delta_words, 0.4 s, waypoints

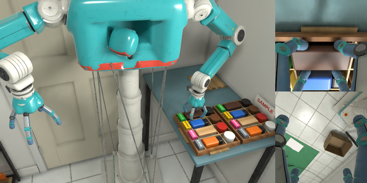R -331 537 528, 0 100 0, 99 0 13, 126, tips 0 -73 123, 72 0 123, 0 72 123, -72 0 123. L 292 822 882, 0 100 0, 47 0 88, 61, tips 0 37 123, 37 0 123, 0 -37 122, -37 0 123. Base. Camera 864, 0 61 79, 100 0 0

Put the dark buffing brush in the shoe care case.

R right 0t500500500i500500500m500500500r500500500 L up 2 open 8t500504500i503500500m500497500r497500500 B500500500
